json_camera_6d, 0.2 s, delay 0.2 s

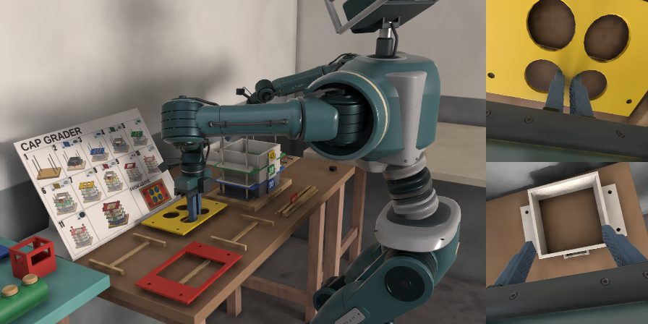R -25 -101 1798, -48 69 54, 51 -28 81, 92. L -130 144 1334, 1 95 32, 50 -28 82, 9. Base. Camera 584, 0 -95 -32
{"right": {"position": [-0.025, -0.101, 1.798], "rotation": [-0.708, -0.671, 0.219, 0.515, -0.279, 0.811], "gripper": 0.092}, "left": {"position": [-0.130, 0.144, 1.334], "rotation": [-0.867, -0.155, 0.473, 0.498, -0.281, 0.820], "gripper": 0.009}, "base": [0.000, 0.000, 0.000]}

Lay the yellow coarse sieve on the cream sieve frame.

{"right": {"position": [-0.025, -0.101, 1.798], "rotation": [-0.708, -0.671, 0.219, 0.515, -0.279, 0.811], "gripper": 0.092}, "left": {"position": [-0.128, 0.088, 1.319], "rotation": [-0.867, -0.156, 0.473, 0.498, -0.280, 0.820], "gripper": 0.000}, "base": [0.000, 0.000, 0.000]}
